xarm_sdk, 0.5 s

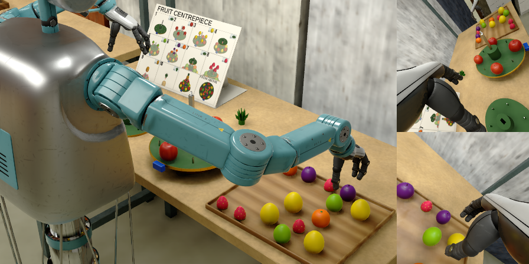R 514 -547 974, 0 1 -100, 99 -14 -1, 66, tips 15 6 125, 21 87 126, 4 87 125. L 459 240 1142, 0 0 -100, -53 85 0, 96, tips 15 12 123, 21 -106 124, 4 -106 125. Base. Camera -697 -1176 1897, 62 60 -51, 69 -73 -2
right.set_servo_cartesian([514.1, -547.3, 974.0, -179.7, -0.3, 82.1])
right.set_gripper_position(583)
right.move_thumb(15.0, 6.4, 124.5)
right.move_index(21.1, 87.4, 125.6)
right.move_middle(4.2, 87.2, 125.3)
left.set_servo_cartesian([458.7, 240.4, 1142.3, -179.8, 0.2, -147.7])
left.set_gripper_position(850)
left.move_thumb(15.1, 11.9, 123.1)
left.move_index(21.2, -105.6, 124.2)
left.move_middle(4.1, -106.2, 125.3)
base.move(0.0, 0.0, 0.0)

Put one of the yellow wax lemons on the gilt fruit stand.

right.set_servo_cartesian([523.4, -592.6, 910.6, -180.1, 0.1, 81.7])
right.set_gripper_position(588)
right.move_thumb(15.0, 6.6, 124.5)
right.move_index(21.1, 87.6, 125.6)
right.move_middle(4.2, 87.4, 125.3)
left.set_servo_cartesian([458.7, 240.0, 1142.1, -179.8, 0.2, -147.7])
base.move(0.0, 0.1, 0.0)
